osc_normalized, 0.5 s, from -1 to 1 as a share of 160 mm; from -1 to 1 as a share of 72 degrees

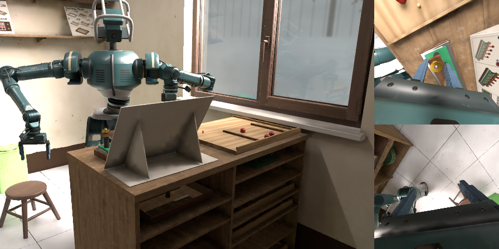R 281 -380 683, 0 0 -100, 0 -100 0, 110. L 396 286 906, 0 0 -100, 100 -6 0, 40. Base. Camera 1866 144 1244, -96 14 -25, 15 99 2

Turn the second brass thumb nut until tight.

[0.000, 0.000, 0.000, 0.000, 0.000, 0.000, -1.00, 0.000, 0.000, 0.000, 0.002, -0.002, 0.002, 0.41, 0.000, 0.000, 0.000]
